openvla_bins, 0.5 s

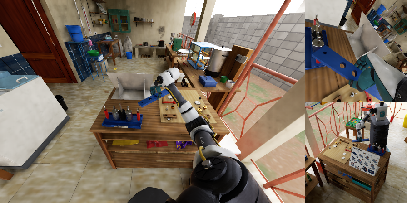R 21 -42 750, -3 79 62, -67 -48 57, 44, tips 16 17 125, 21 76 126, 3 76 126, -12 76 121, -28 72 109. Base. Head -40 36. Camera 1432, 3 -79 -62

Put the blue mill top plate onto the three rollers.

57 133 104 125 176 166 77 127 128 128 128 128 128 128 128 128 128 128 128 128 128 128 128 128 128 128 128
